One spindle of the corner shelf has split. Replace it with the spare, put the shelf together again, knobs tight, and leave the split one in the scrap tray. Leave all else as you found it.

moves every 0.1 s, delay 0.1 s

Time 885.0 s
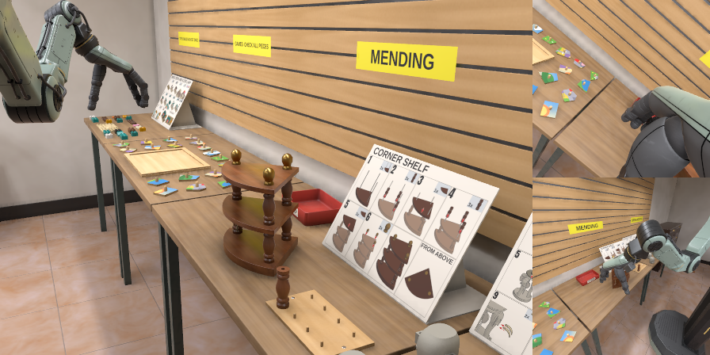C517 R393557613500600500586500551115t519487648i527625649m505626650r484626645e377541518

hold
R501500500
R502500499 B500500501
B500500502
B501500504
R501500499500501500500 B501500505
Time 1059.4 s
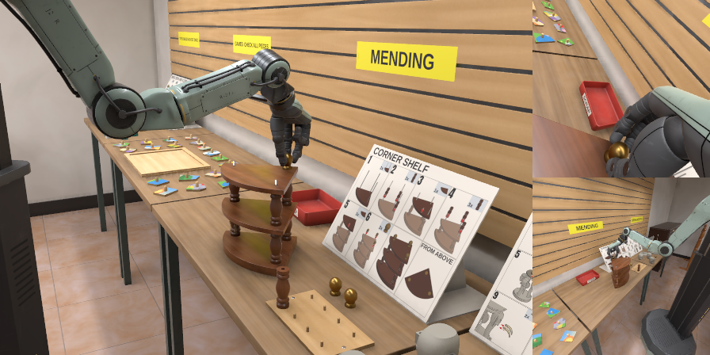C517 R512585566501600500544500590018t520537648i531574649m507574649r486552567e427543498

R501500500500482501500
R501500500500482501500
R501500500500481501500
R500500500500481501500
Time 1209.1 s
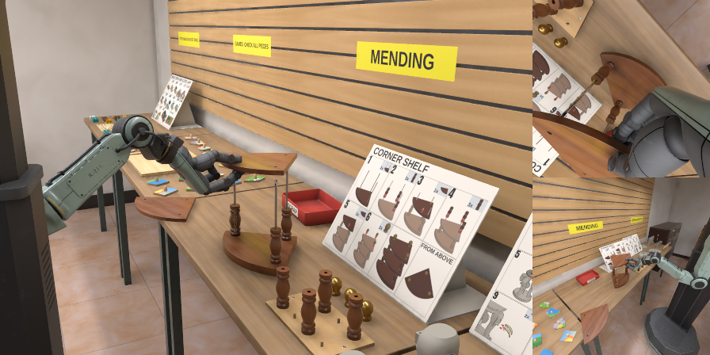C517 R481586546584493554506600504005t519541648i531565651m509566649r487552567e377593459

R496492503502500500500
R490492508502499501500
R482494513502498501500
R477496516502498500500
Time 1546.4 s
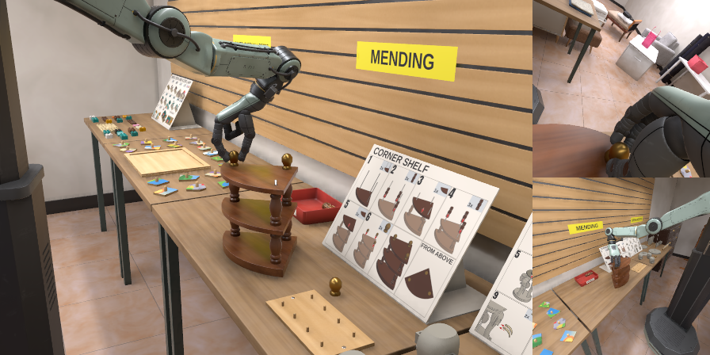C517 R478585573500600500402500518018t520536648i531573649m507574650r487552567e446508518

hold
Rt501522493i498491497m500489496
R500499500500503500500t501519494i499492497m500491496
R500499500500506500500t500517495i499493498m500492497
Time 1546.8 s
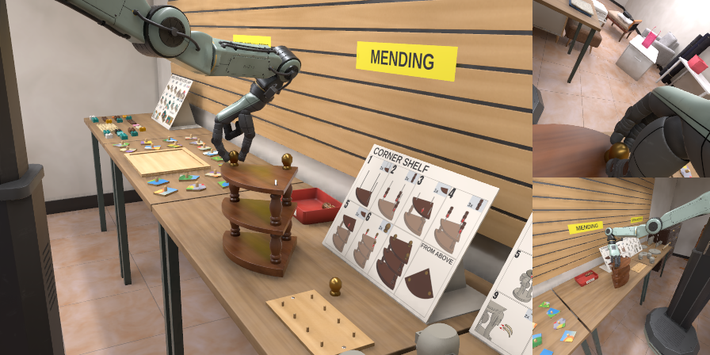C517 R478585573500600500402500519019t520536648i530574650m508574650r487552567e446507518

R500499499500511499500t500515496i499494498m500493497
R500499499500515499500
R500499500500517500500
R500499500500518500500t502515496i499495498
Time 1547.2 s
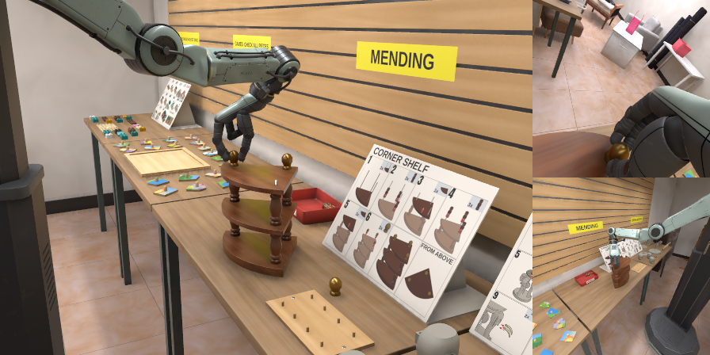C517 R478585573500600499407500537020t518536648i531574649m509575650r487552567e443516513

R500499499501518500500
R500499499501518500500
R499499500500518500500t502516495i498493498m499491496
R499499500500517500500t502517495m499490496
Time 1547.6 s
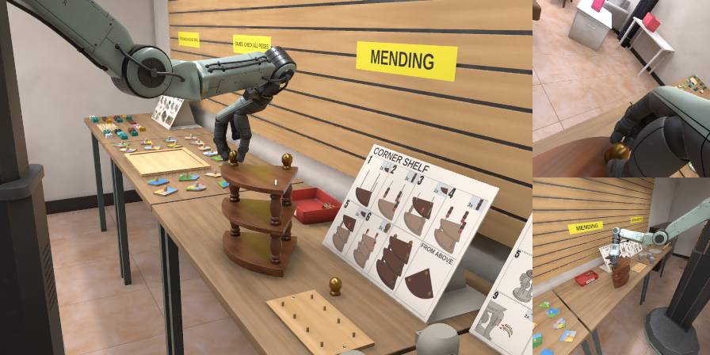C517 R478585573500600500421500562020t519536648i531574649m509575650r487552567e438526506

R499499499500517500500i498492498
R499499500500518500500t502519494
R500499500500518500500t503519494i499491497m500490496
R500499500501518500500i499492497
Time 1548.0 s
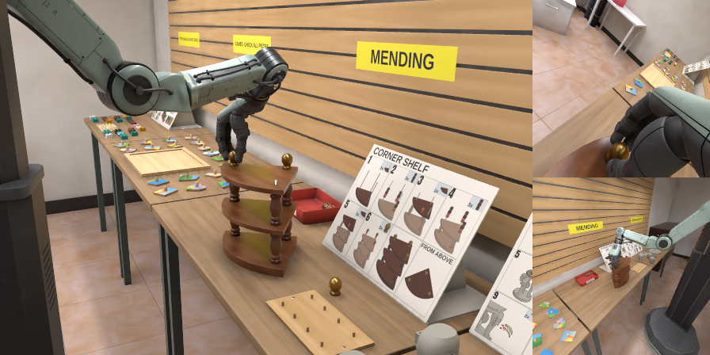C517 R477585573499600500441500581019t519536648i530574650m508575650r487552567e432533501

R499499500501518499500t503518494
R499499500500517499500
R499499500500517500500
R499499500500518500500t502520494i498491497
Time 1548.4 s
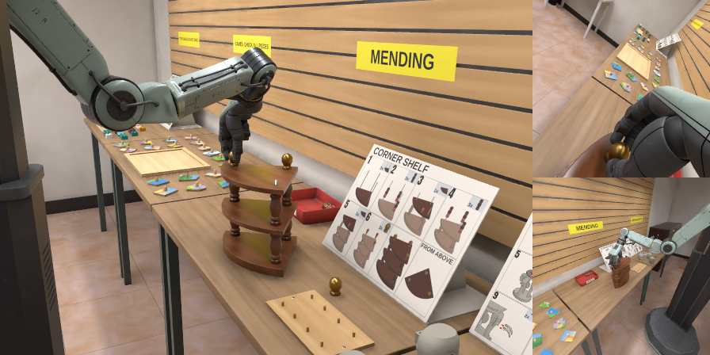C517 R477585573500600500465500594019t519536648i531574649m508575650r487552567e426540496

R499499500500518500500t503521493m499489496
R499499500500517500500t503522493i498490497
R499499500500517500500
R500499500500518499500
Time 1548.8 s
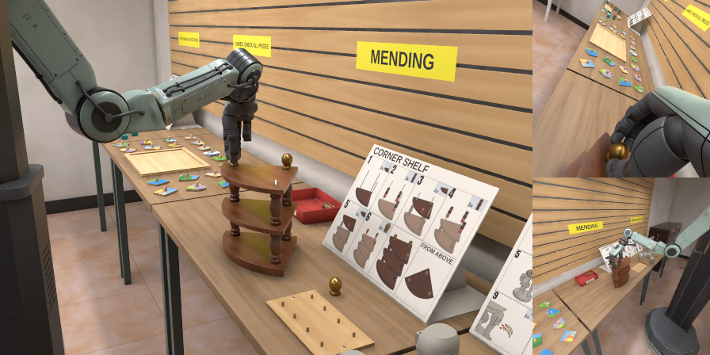C517 R477585573499600500492500600019t519536648i530574649m508575650r487552567e419544492

R500499500500518499500
R499499500500518500500
R499499500500517500500t502520494i499491497
R500499500500517500500
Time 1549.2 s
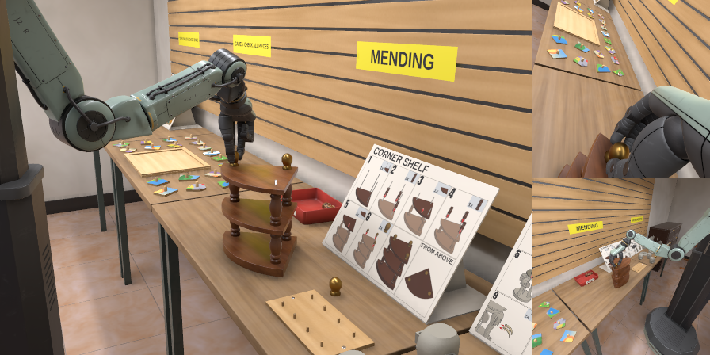C517 R477585573499600501520500598019t519536648i530574649m508574650r487552567e413548489

R499499500500518500500
R499499500500518499500t502519494m500491496
R499499500499517499500i498492497
R499499500499517500500t502518494
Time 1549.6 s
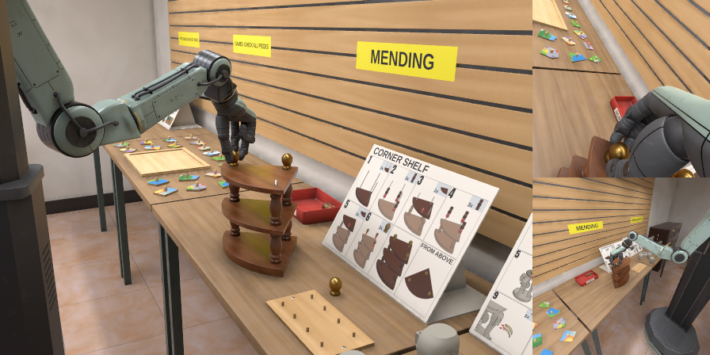C517 R477585573500600501546499589019t519536648i531574649m508575650r487552567e408550487

R499499500500518500500
R499499500500518500500t503520494m500490496
R499499500500518500500t503522493i498490497m500489495
R499499500500518500500t503523492m500488495
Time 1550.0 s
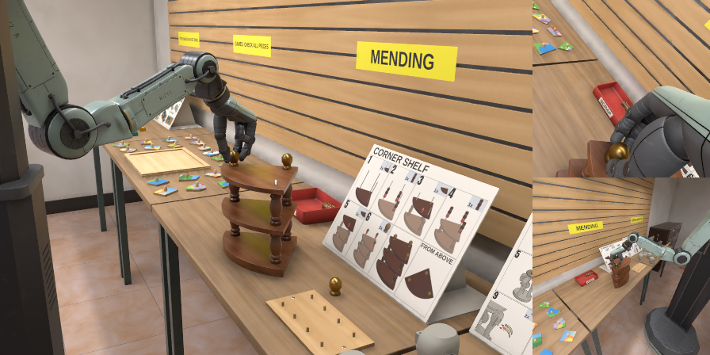C517 R477585573500600501569500573019t519536648i530574649m508575650r487552567e404551487

R499499500499517500500
R499499500499517500500
R499499500500515500500
R499499500500512500500
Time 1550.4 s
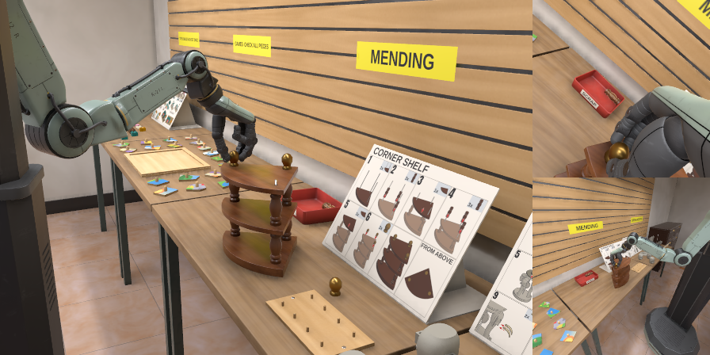C517 R477585573500600501586500552019t519537648i530574649m508575650r487552567e402551489

R499499500499507500500t503521493m499489495
hold
hold
R499499499500504500500
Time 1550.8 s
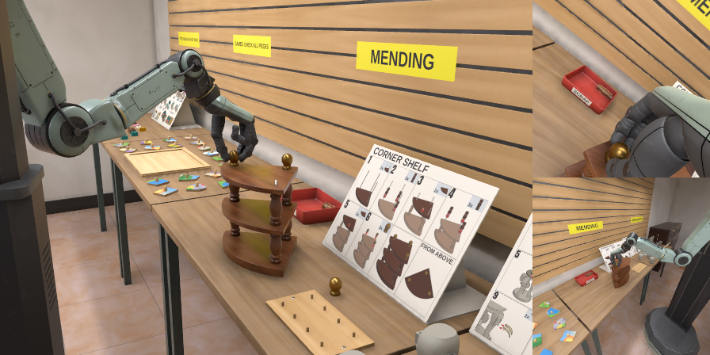C517 R477585573500600500590500544019t519537648i530574649m508575650r487552567e401551490

R499499499500508500500
R499499500500511500500
R499499500500514500500
R499499500499516500500
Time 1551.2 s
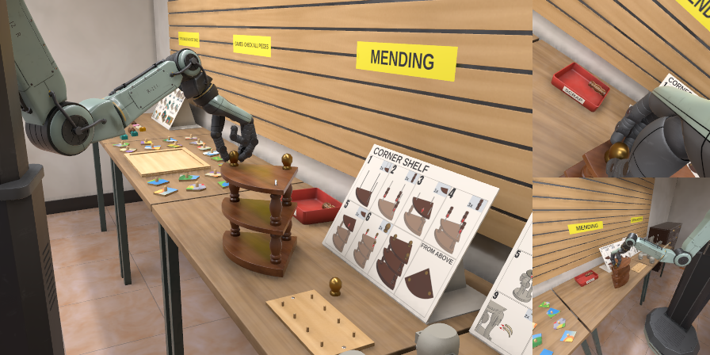C517 R477585573501600501595499531019t520537648i530574649m508575650r487552567e401551491

R499499500499516500500
R499499500500516500500
R499499500500516501500
R499499500500513501500
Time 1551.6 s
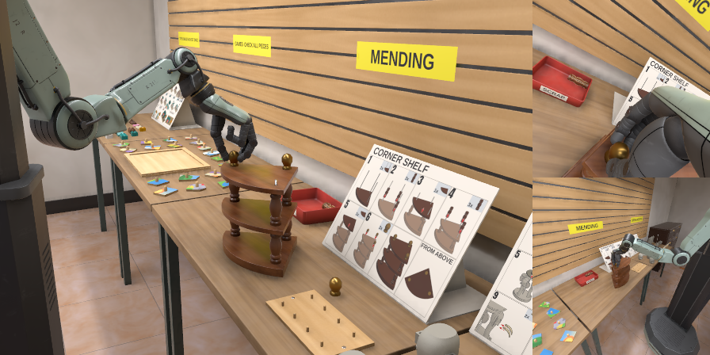C517 R477585574501600501600499507019t520537648i530574649m508575650r487552567e401549496

R500499500500509500500
hold
R499499500499501500500
hold
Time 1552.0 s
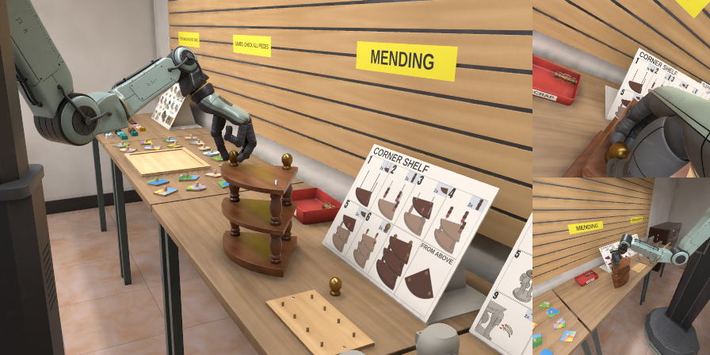C517 R477585574501600501600499495019t520537648i530574649m508575650r487552567e402548499

hold
R499499500500503500500
R499499500500507500500
R499499500500512500500
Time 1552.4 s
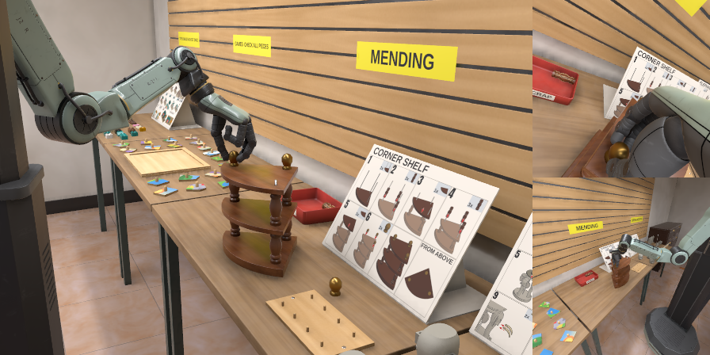C517 R477585574501600500600499492019t520537648i530574649m508575650r487552567e402547500

R499499500500515500500
R499499500500516501500
R500499500500516501500
R500499500500516500500t502521493i498489496
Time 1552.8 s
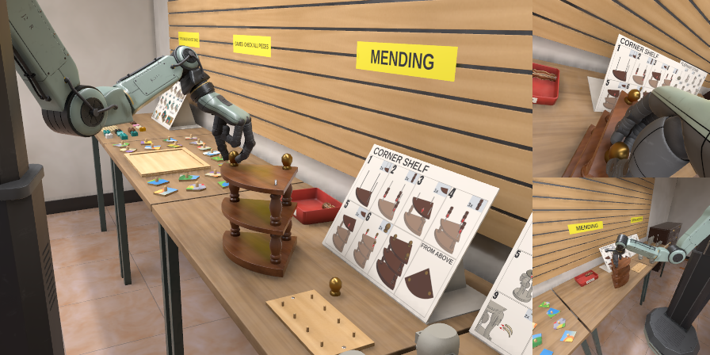C517 R477585574500600500595500470019t519537648i530574649m508575650r487552567e404545504

R499499500500516500500
R499499500499513500500
R500499500499509500500
Rt502523492i499488496m500488495
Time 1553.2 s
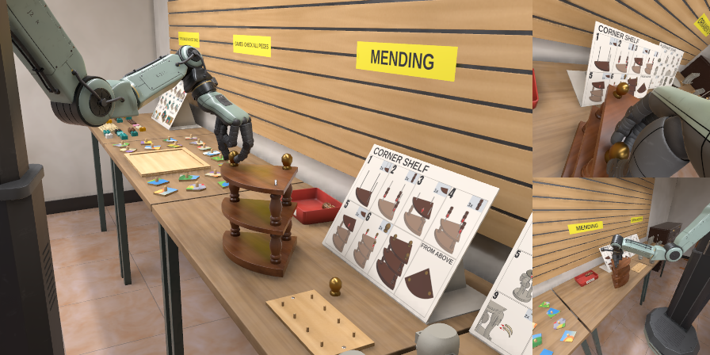C517 R478585574501600500587499450019t519537648i530574649m508575650r487552567e406541510

hold
Rt503523492i498488496
hold
R499499500500501500500
R499499499500504500500
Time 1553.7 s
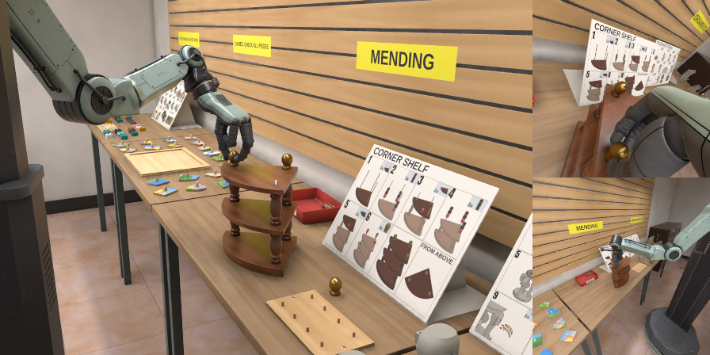C517 R478585574501600500586499449019t519537648i530574649m508575650r487552567e407540512

R499499499500508500500
R500499499500512501500
R500499500500515501500
R500499500500517500500
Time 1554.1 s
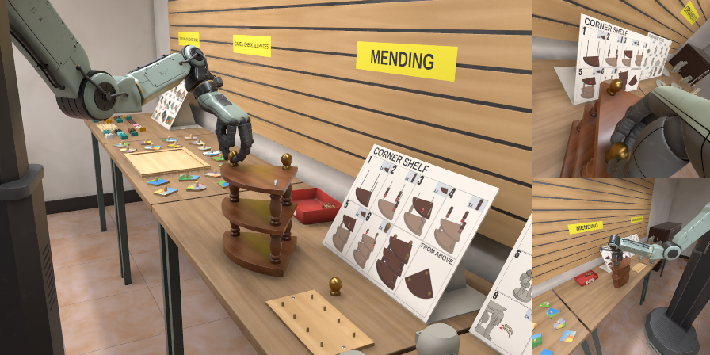C517 R477585574500600500579500439019t519537648i530574649m508575650r487552567e408538514

R499500499500517500500t503522493
R499500499500517500500
R499499500500516500500
R500499500500513500500
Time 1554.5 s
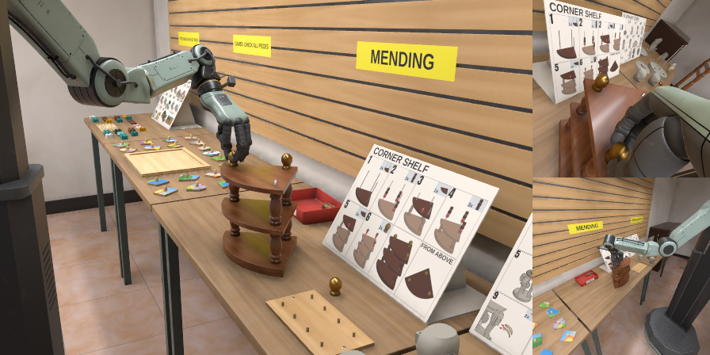C517 R478585574501600500561499421019t518537648i530574649m508575650r487552567e412532521

R500500500500510501500t505521493i498489496
R499499500
Rt506521494i498490497m500489496
hold
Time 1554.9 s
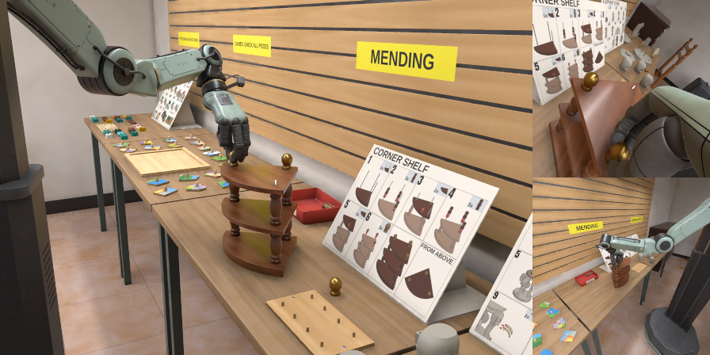C517 R478585574500600499549499413019t517537648i530573649m508575650r487552567e415527524

hold
Rt503511497i499495498m499494498
Rt499500500i500499500m499500500
Rt500499500i500501500
Rm500501500
Rt500499499i500501499
Rm501501499
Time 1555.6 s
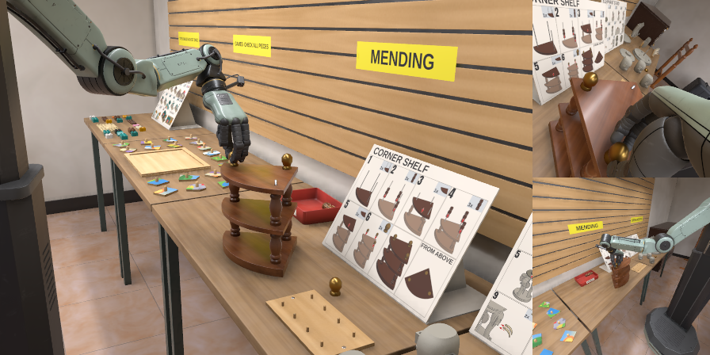C517 R478585574500600500549500413023t518535648i531576650m508577650r487552567e415527524

Rt500495500i499504500m501505500r500500501
Rt501492501i499510501m500509500r500498505
Rt502491501i500513501m500510500r500499506
R500500500i501508500r500499506
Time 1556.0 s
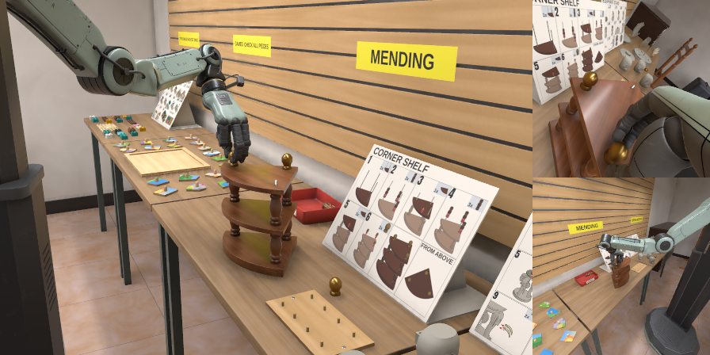C517 R477585574500600500549500413036t518529648i530583650m508584650r487551571e415527524

Rr500499506
Rr500498505
Rr500498504
hold
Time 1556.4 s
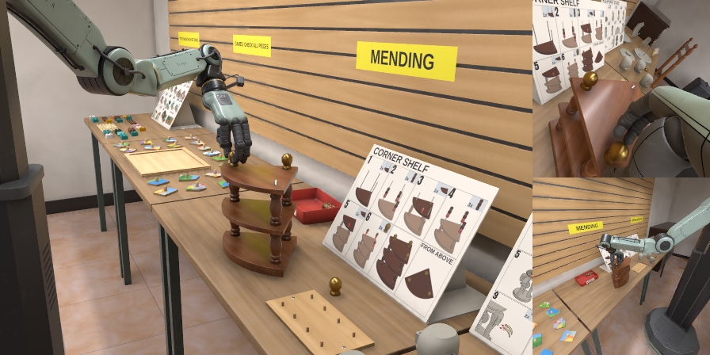C517 R478585574500600500549500413045t519524649i531588650m509588650r487549578e415527524

R499499499500497500500
R499499499500490500500r500500501
R499500500500482500500
R499500500500474500500
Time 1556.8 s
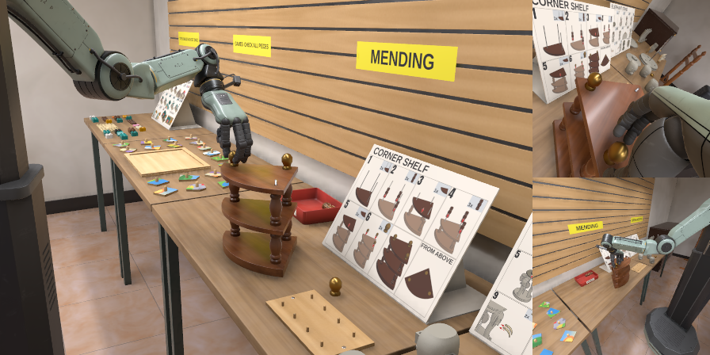C517 R477585574500600500558500419045t519524649i531589650m509588650r487548580e414529522

R499500499500469499500
R500501499501468499500
R500501500501468500500
R500500500500468500500
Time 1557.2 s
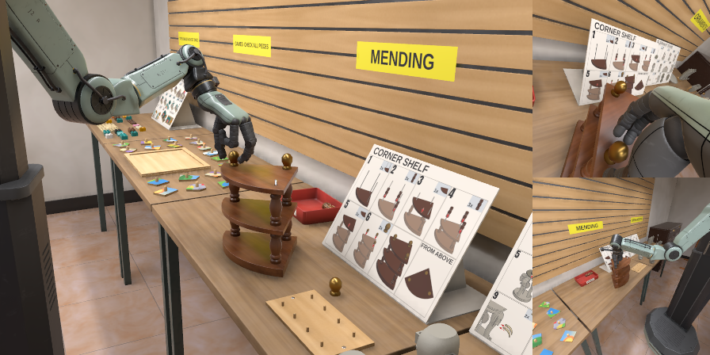C517 R477585574500600500589500454045t519524649i531589650m509588650r487548580e407540511

R500500500500468499500
R500500500501468500500
R500500499501472500500
R500500499501479500500
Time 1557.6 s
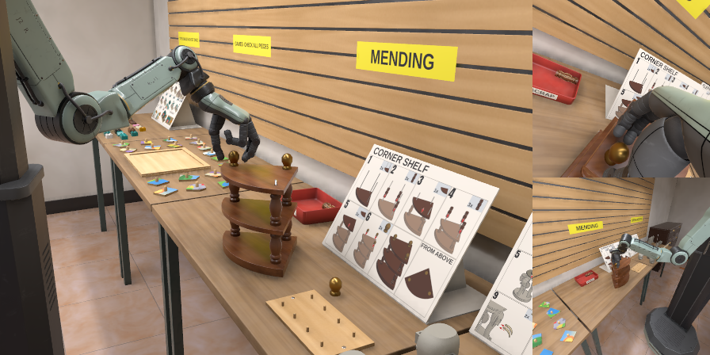C517 R477584574500600500600500502045t519524649i531589650m509588650r487548580e403547500

R500500499501487500500
hold
R500501500500499500500
hold
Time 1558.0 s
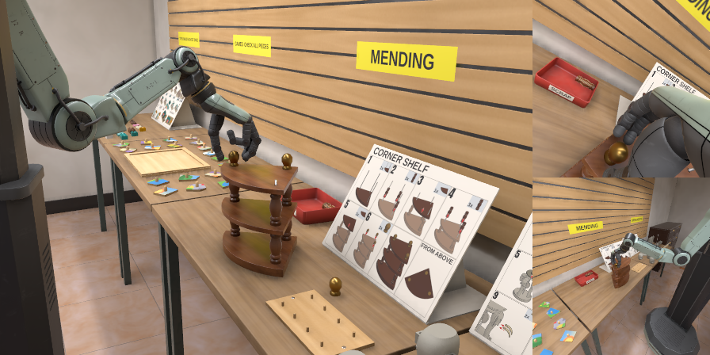C517 R477584574500600500598500518045t519524649i531589650m509588650r487548580e401550495

R500500500
hold
hold
R500501500
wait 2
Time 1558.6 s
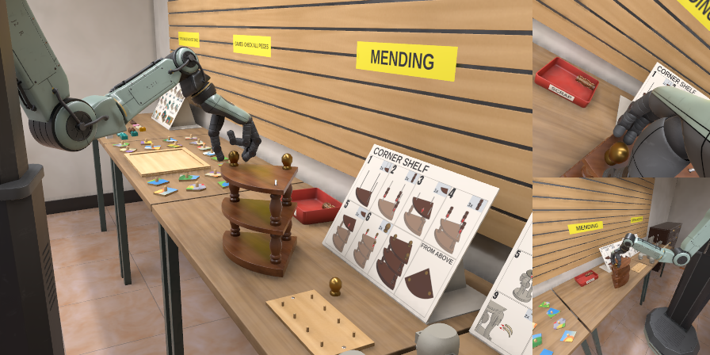C517 R477585574500600500598500518045t519524649i531589650m509588650r487548580e402550495

R500500500
hold
Rt500502500i500499500m500498500
Rt500505500i500496500m500495500
Rt500508500i500492500m500491500
Rt500510500i500490500m500490500
Rt500511500i500489500m500490500
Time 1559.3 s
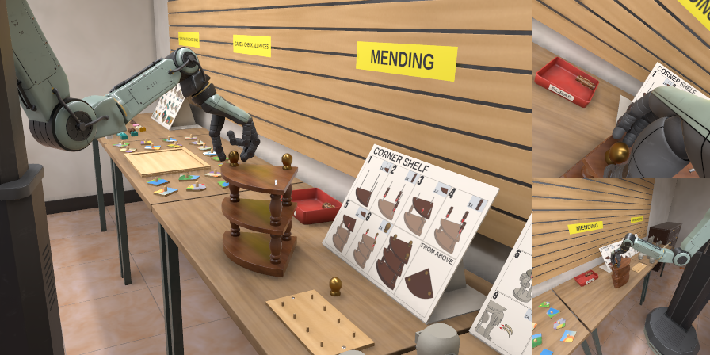C517 R477585574500600500598500518033t519530649i531583650m509582650r487548580e402550495

Rt500503500i500496500m500495500
Rt500498500i500496500m500500499
Rt501509497i499497499m499494497r500500499
Rt503528490i498487496m499485494r500500497
Rt505543481i497480492m498478490r500500496
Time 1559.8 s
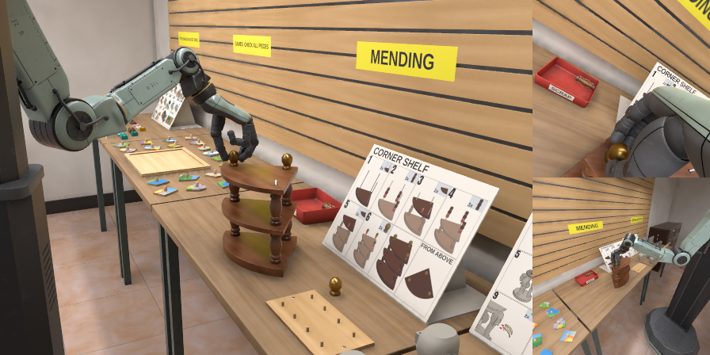C517 R477585574500600500598500518021t520536648i531575650m508576649r487548579e402550495

Rt504536486i497483494m499481492
Rt504533486i497485494m499482492r500500496
Rt504536485i497484494m500480491
Rt505537484i497483494r500500497
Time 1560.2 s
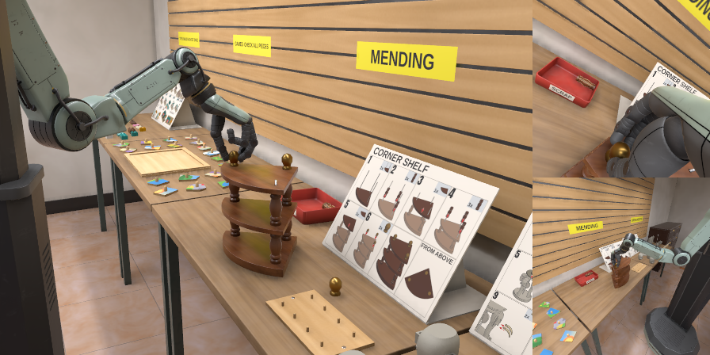C517 R477585574500600500598500518018t519538648i531574649m508576650r487548574e401550495

Rt505538483i497482493m499479490r500501497
Rt503532487i497486495m499482492r500501497
R500500500500503500500t502525491i498489496m499485494r500501497
R501500499500506500500t502523492i498490497m500486495r500501497
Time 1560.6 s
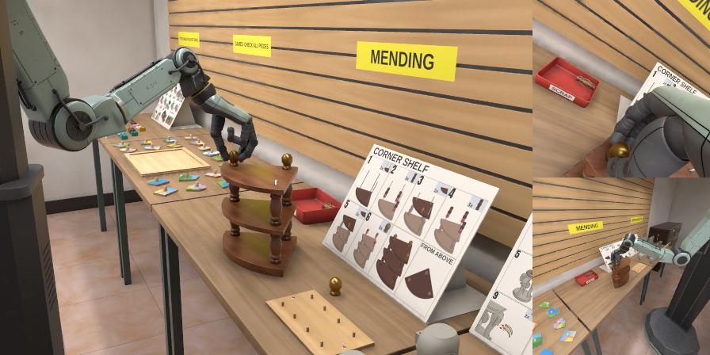C517 R477585574500600500598500518018t519538648i531574649m508576650r487549571e401550495

R501500499500509500500t503525491i498489496m500485494r500501497
R501500500500512500500t503527490i498488496m500484493r500501498
R500500499500513500500i498489496r500502499
R500500499500513500500
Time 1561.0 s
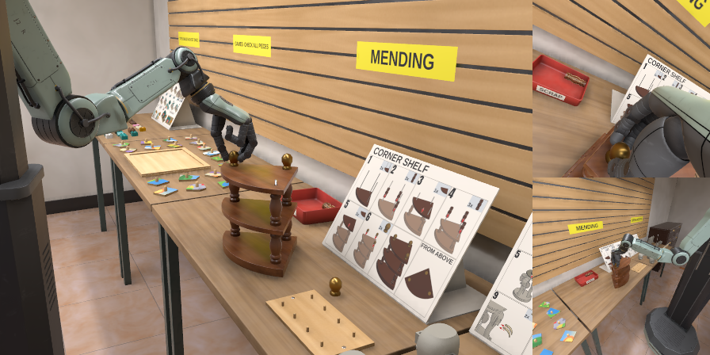C517 R477585574500600500600500503018t517538648i531573649m508576650r487551567e402548497

R500500499500511500500t506526491
R500500499500508500500
hold
hold
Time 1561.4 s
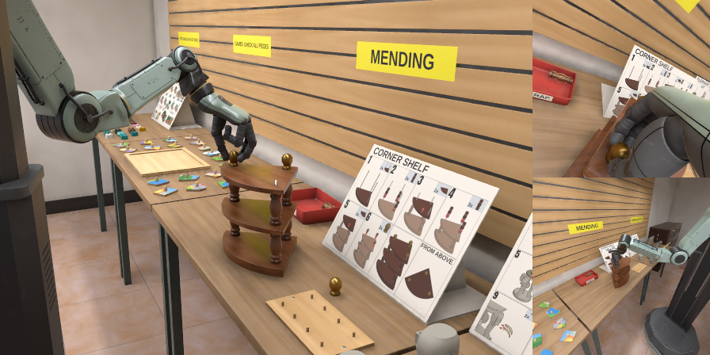C517 R477585574501600501599500489018t517538648i531573649m509576650r487552567e403547500

R500501499499504500500
R500501499499507500500
R500500499500510500500
R500500498500512501500
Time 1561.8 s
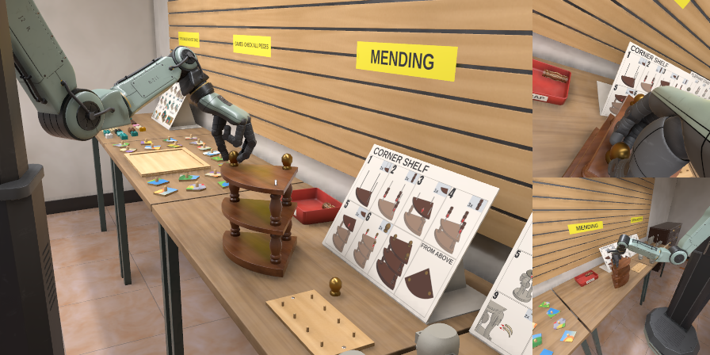C517 R477585574501600500598499483018t517538648i531573649m509576650r487552567e403546502

R500501498500513501500t508526491i498491497
R500501499500513500500
R500500499500511500500
R500500499500508500500
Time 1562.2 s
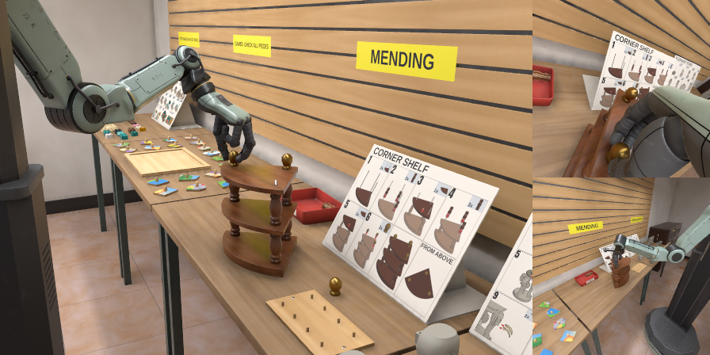C517 R477585574500600500594500465018t517537648i531573649m509576650r487552567e405544506

hold
hold
R500500498500501500500t507520494i498493498m499488495
Rt502507498i499498499m499496498
Rt500499500i500501500m500501500
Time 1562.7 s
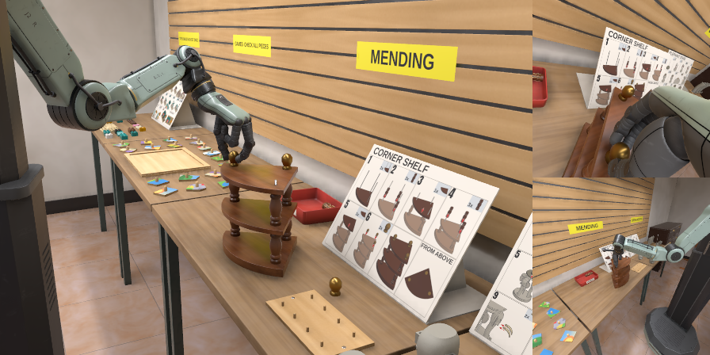C517 R478585574501600500592500460019t517537648i531573649m509576650r487552567e405542508

hold
hold
R499500500t500500499i500501500m500501500
Rt500498500i500503500m500503500
Rt500494500i500508500m500506500r500498503
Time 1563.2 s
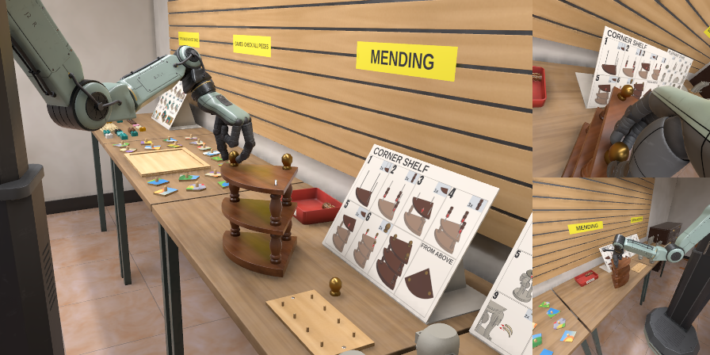C517 R477585574501600500591500460024t517534648i532575649m509578650r487552567e405542508

R500500500t501490500i499513500m500509500r500497507
Rt502491500m499508500r500497508
Ri500505501r500498508
hold
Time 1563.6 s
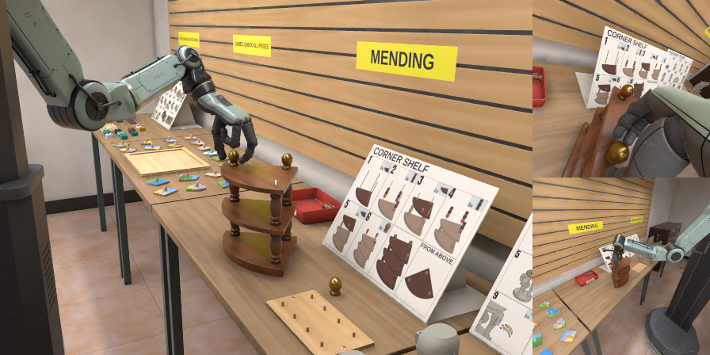C517 R477585574501600500591500460044t518525648i531588649m508587650r487549575e405543508

Rr500500504
hold
hold
R500492500
R502483499
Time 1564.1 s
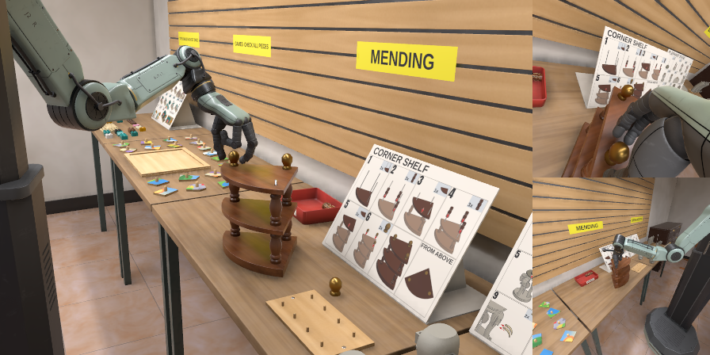C517 R477585574501600500592500460046t519523648i531588650m508588650r487548580e405542508

R507478493500497500500
R513478486500493500500
R519486478499490501500
R524495473499488500500
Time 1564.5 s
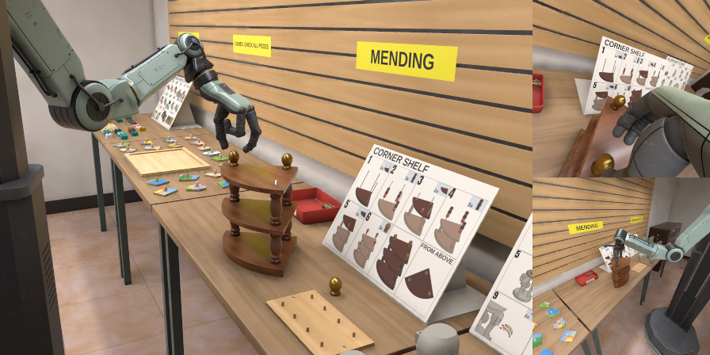C517 R481576571501600501594500465046t519523648i531588650m508588650r487548580e407543507

R526500471500487500500
R525501471500487500500
R525501471500487500500
R525501472501487499500
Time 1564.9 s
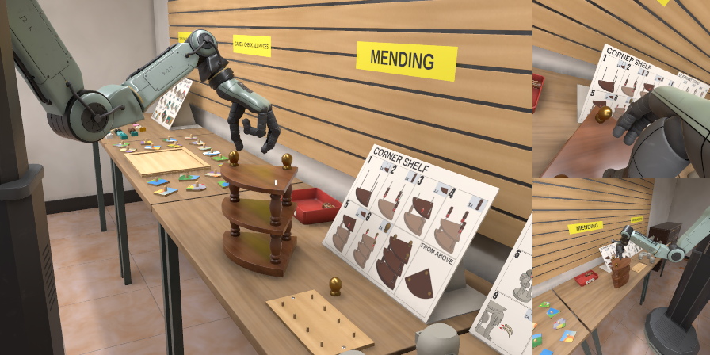C517 R492575558500600500599500484046t519523648i531588650m508588650r487548580e409547497

R525501472501487499500
R526501472500487500500
R525503472500488500500
R524504472500488499500
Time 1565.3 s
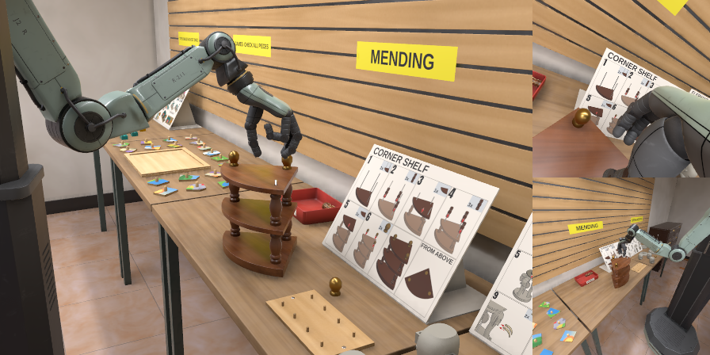C517 R503576546500600500600500505046t519523648i531588650m508588650r487548580e412549488

R524505472500489499500
R523506471500490500500
R523507471500490500500
R523508472501489499500
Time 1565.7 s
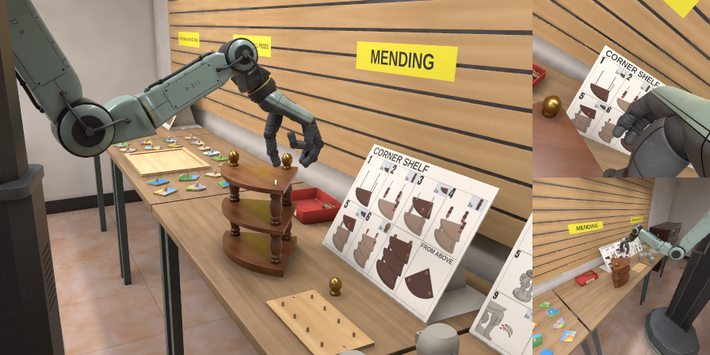C517 R514578534499600500597501522046t519523648i531588650m508588650r487548580e416549482

R524507472501489499500
R524507472500490500500
R523509473500490500500
R521513474500490499500
